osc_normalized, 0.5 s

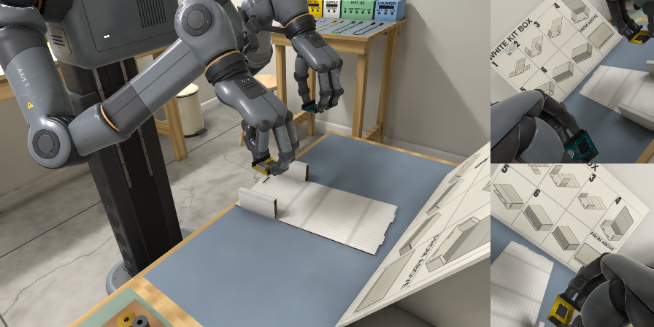R 570 -88 128, 0 -1 -100, 99 -11 1, 32, tips 17 21 123, 26 70 125, 6 70 124, -14 43 56. L 509 143 130, 1 1 -100, -97 23 -1, 32, tips 17 -21 123, 26 -71 125, 6 -69 125, -13 -42 57. Base. Camera 884 -459 418, -60 61 -52, 74 66 -8

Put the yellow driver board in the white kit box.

[-0.312, 0.503, -0.121, -0.006, -0.003, 0.340, 0.63, 0.000, 0.000, 0.000, 0.000, 0.000, 0.000, 0.000, 0.000, 0.000, 0.000, 0.000, 0.000, -0.136, -0.043, 0.014, -0.002, 0.001, -0.328, 0.63, 0.000, 0.000, 0.000, 0.000, 0.000, 0.000, 0.000, 0.000, 0.000, 0.000, 0.000, 0.000, 0.000, 0.000, 0.000]
